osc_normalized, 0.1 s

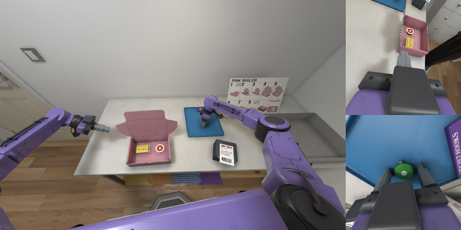R 593 -329 20, 0 0 -100, 82 -57 0, 72. L 524 291 183, -12 -83 -54, -99 8 11, 0. Base. Head -9 50. Camera 126 -12 727, 63 -10 -77, -16 -99 0

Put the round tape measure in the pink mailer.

[0.000, 0.000, 0.000, 0.000, 0.000, -0.007, 0.32, 0.000, 0.000, 0.000, 0.000, 0.000, 0.000, 1.00, 0.000, 0.000, 0.000, 0.000, 0.000]
